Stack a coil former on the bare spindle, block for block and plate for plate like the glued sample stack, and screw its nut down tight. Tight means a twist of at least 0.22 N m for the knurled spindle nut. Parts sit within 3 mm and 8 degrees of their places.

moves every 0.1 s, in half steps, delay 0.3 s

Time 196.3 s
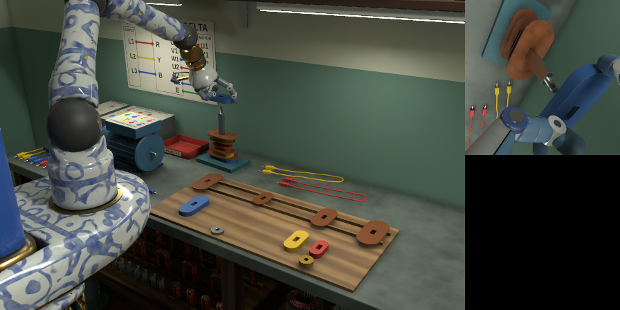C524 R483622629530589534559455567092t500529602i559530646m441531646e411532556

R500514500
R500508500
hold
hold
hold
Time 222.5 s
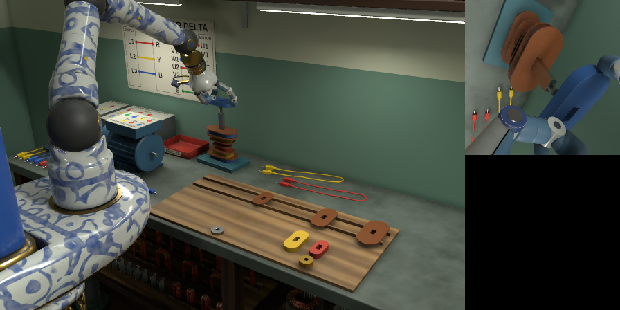C524 R483625630530590533561456566092t500527599i559531645m440533646e410534559

hold
hold
hold
R500508498
R500518498
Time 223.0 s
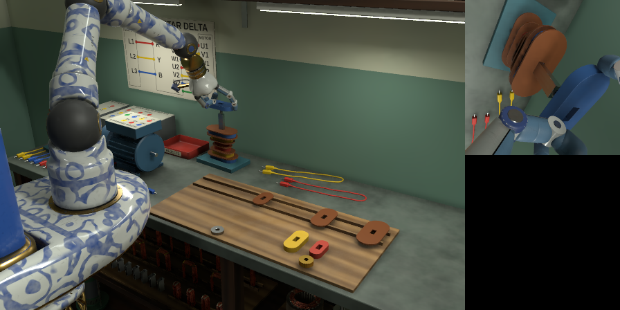C524 R483627630530590533561456566092t500527599i559531645m440533646e410535560

R500524500
R500528500
R500540500
R500548500
R500550500
R500544500
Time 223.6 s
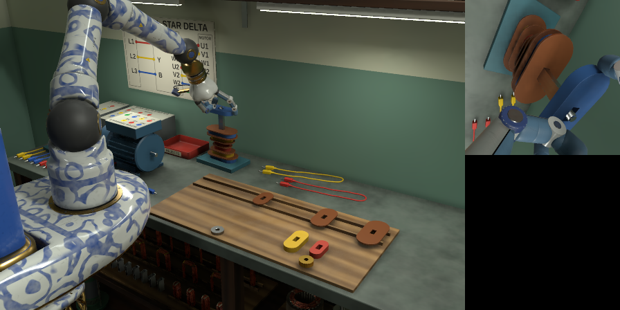C524 R483632630530590533561456566092t500527599i559531645m440533646e411537561

R500532498
R500522500
R498512500
R500508500
hold
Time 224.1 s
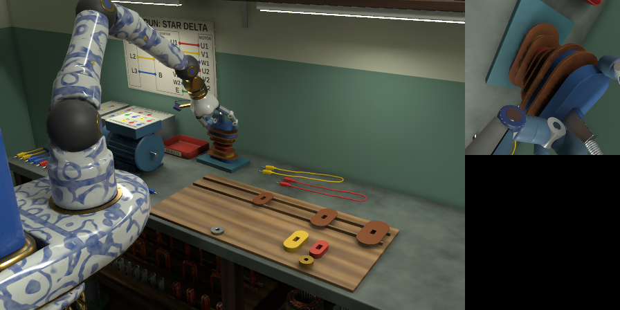C524 R483644630530590533561456566092t500527599i559531645m440533646e414541564

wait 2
Ri505503501m496502501
Ri503502502m498501502
Ri501500502m500500502
Ri503502501m498501501
Rt500500501i505504500m495503500
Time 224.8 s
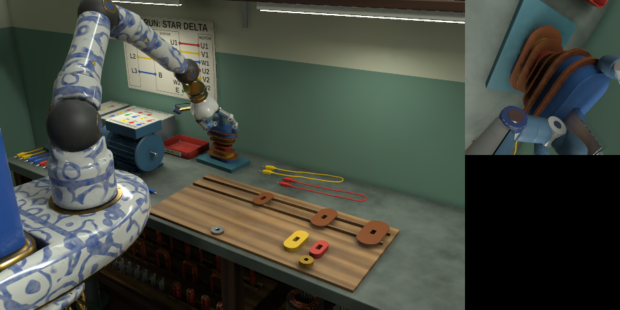C524 R483646630530589533561455566095t500527599i561532646m439534646e415542565

Ri507505499m494504499
Rt500500502i506505499m493505499
Rt500501502i506505499m494505499
Ri505504499m495504499
hold
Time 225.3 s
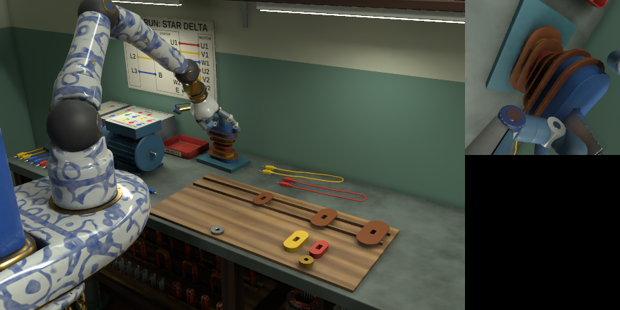C524 R483646630530590533561455566105t500527599i568537647m433537647e415542565

Rt500499498
Rt500499497i500501500
R500498500
R500488500
R498476496
R488462485e478476483
R480454470t500500501e472462471
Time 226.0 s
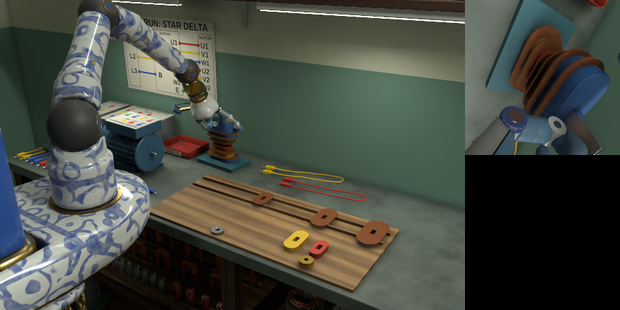C524 R483645630530590533561455566115t500527598i574542646m427542646e415542564

R493464444e493452461
R518478419e520448453
R545496410t500500502e545456456
R563508409500504500500t500501502
R572516414500514500500
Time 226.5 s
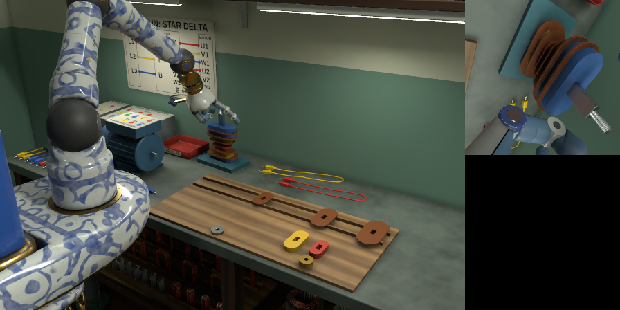C524 R482636618530589534560455566115t500527599i573542646m427542646e413531556

R574518416500522500500
R571520421500530498500t500499498
R571518423500538498500t500499497
R569518425500540498500
R567518425500540498500e520522518
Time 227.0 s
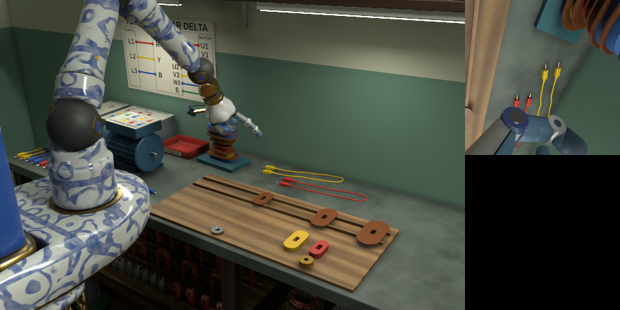C524 R500640596535589530569454556116t500528601i573542646m427542646e428526548

R569518425500540498500e521526520
R569518425500540498500e523530521
R569518425499540496500t500500501e527534523
R569518425499538496500e527538525
R569518425500538498500t500500502
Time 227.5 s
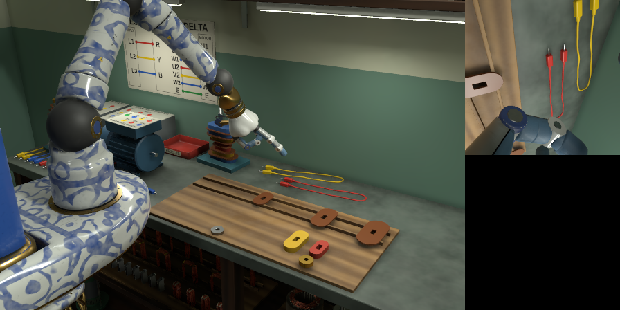C524 R519645575544588515584453527115t500527598i573542646m427542646e435532552

R569518427500540498500
R569516427499540496500t500501502
R567516427499538496500
R569516425499538496500
R571518425499540496500t500499498
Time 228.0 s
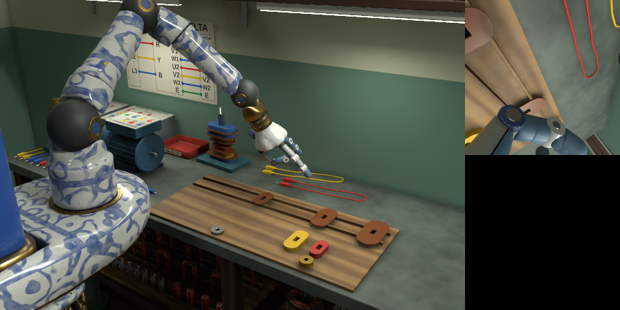C524 R536649557548588500588452498115t500527600i573542646m427542646e442541557

R569518427499540496500t500499497e546580514
R569518427498538496500e551580504
R569518427498536496500e557578491
R569522427500536498500e564578478
R564526431500528498500e561570470
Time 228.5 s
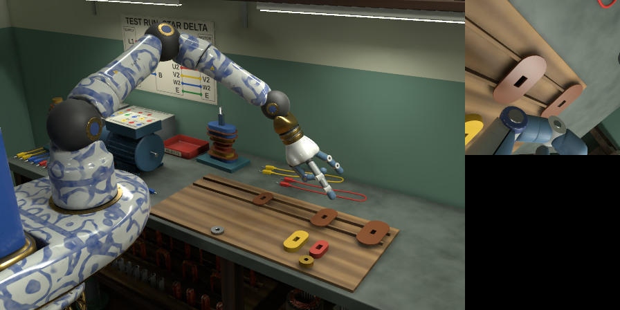C524 R557655534546586480579450465115t500527599i573542646m427542646e456564562

R557532440499518496500t500500501
R541536459499510496500
R525538473
R511530489t500500502
R504522498
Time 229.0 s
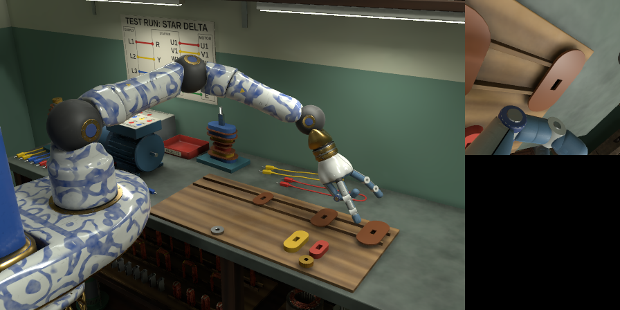C524 R572663518541586469569449449115t500527599i573542646m427542646e471581554

R500512500t500501502
R500504500
Rt500500498
Rt500499497
R500502500
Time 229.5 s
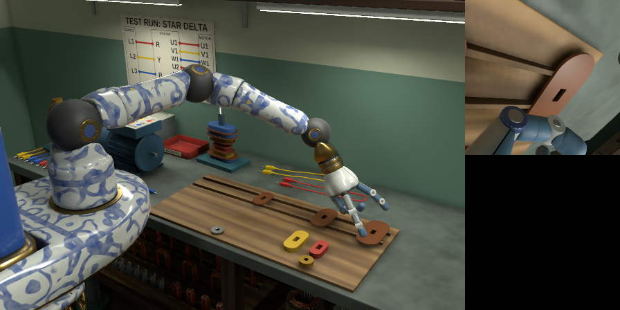C524 R574668516542585469568448449116t500528602i573542646m427542646e473584553

R500508498
R499516496500502502500
R500526498
R500530498
R500526498t500500501
R500518500502498500500
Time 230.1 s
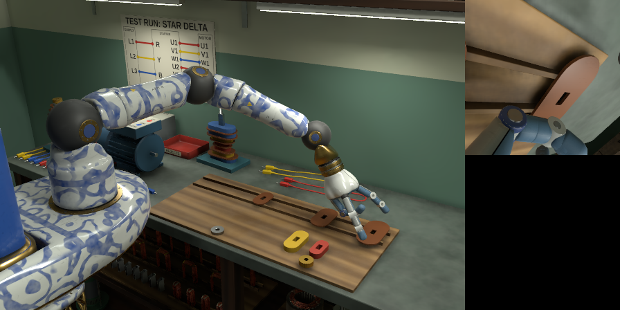C524 R574671516541586469568449448115t500527599i573542646m427542646e474587552

R500510500t500501502
R500502500500500500500
Rt500501502
Rt500500501
Rt500499498i496498501m503498500
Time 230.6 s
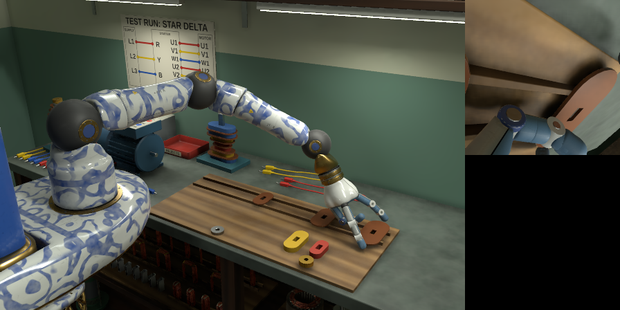C524 R573676515541586470569449448116t500528600i573542646m427542646e475588551

Rt500499497i496498500
Ri496498500m503498500
Ri496497500m505497500
Ri494496501m506497501
Ri493496500m506497500
Ri493496500m507496500
Rt500500501i491496501m508496501
Ri487496501
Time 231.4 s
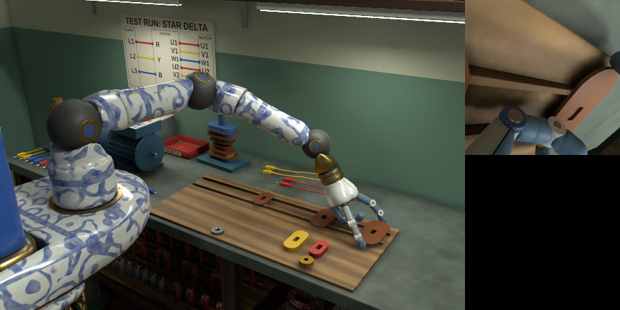C524 R574675515541586469569449448105t500527598i567538646m434538646e475589551

Rt500501501i483496502
Rt500501501
Rt500501502i487498502m510499502
hold
hold
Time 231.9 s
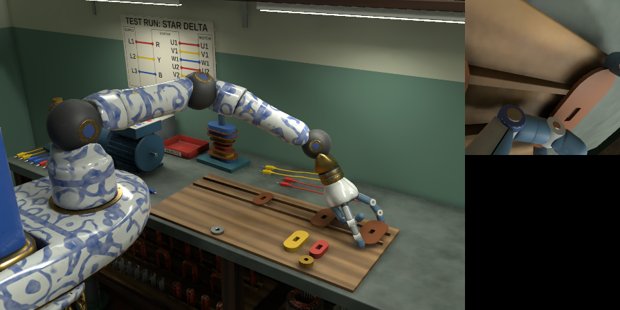C524 R574675515541586469569449448102t500528600i563534645m432535645e475589551

R500490500
R498476500
R488460514500498500500
R475450529500496500500
R460444549500490500500e453452540
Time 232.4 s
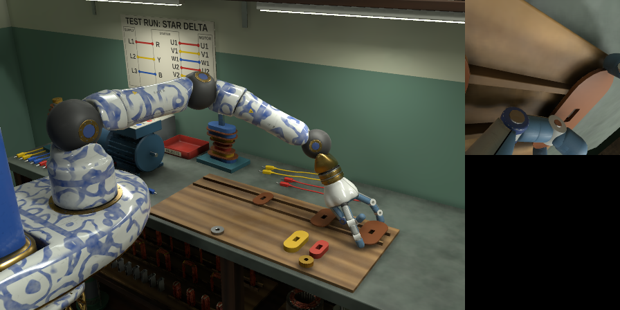C524 R574675515541586469569449448102t500529601i563534645m432536645e475588551

R447444563500484500500
R439444574498474500500
R435446579498468500500
R435448577498466500500
R437450576498464500500e431422511
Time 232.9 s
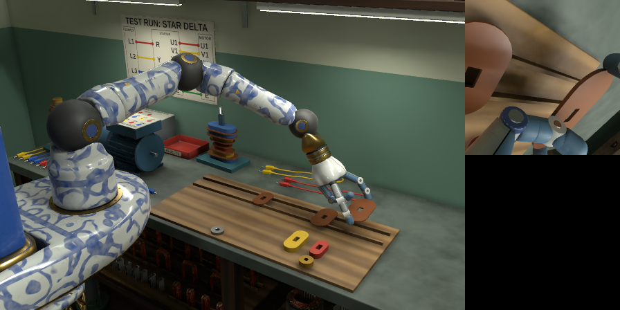C524 R564660527544586474573449455102t500529601i562534645m432536645e461572561

R437448578498464500500e432426505
R435448579500464500500e433428496
R435450577500464500500e436432488
R435450579500462500500e439436481
R436450581500462500500
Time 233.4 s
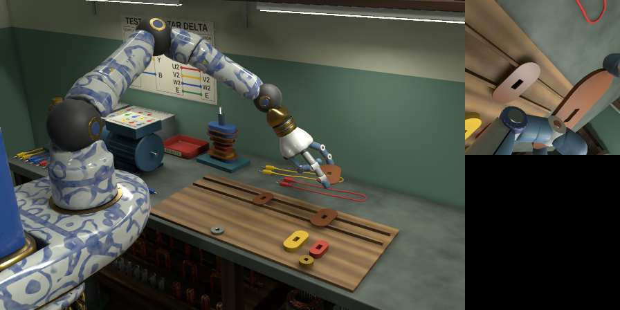C524 R547646548552585489583447481102t500528602i562534645m432536645e443550563

R438452580500464500500
R436456581500464500500
R436460581500462500500
R434464583500462500500
R434468583500464500500
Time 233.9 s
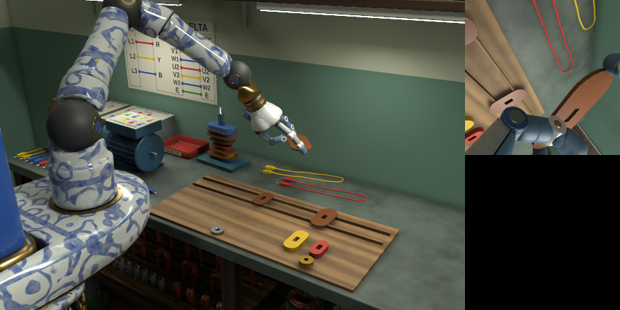C524 R532634568553584505584446507102t500529601i562534645m432536645e430537558

R432472585500464500500e462478485
R432474585500464500500e468482486
R432480587502462500500e478484485
R432486587502462500500e484488488
R430492587502466500500
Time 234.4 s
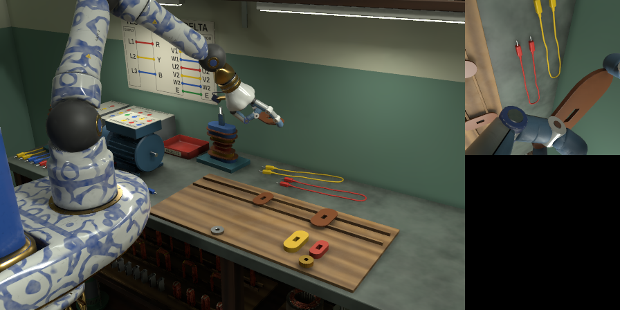C524 R514625590549584522576446535102t500529601i562534645m432536645e419528552

R432496585502468500500
R437502578500476500500
R446506569500484500500
R453510558502490500500
R463510545
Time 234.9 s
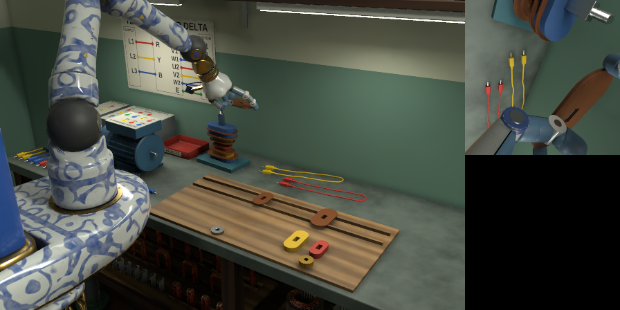C524 R495622614540584538561445557102t500529602i562534645m432536645e413526550

R475506529
R484504520
hold
R498500502
hold
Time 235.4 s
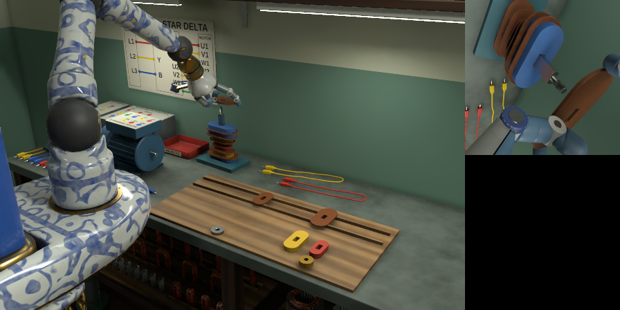C524 R484624628537583541556445562102t500529601i562534645m432536645e408531555

hold
R498504500500498502500
R496510502502496502500
R498518500
R500522498
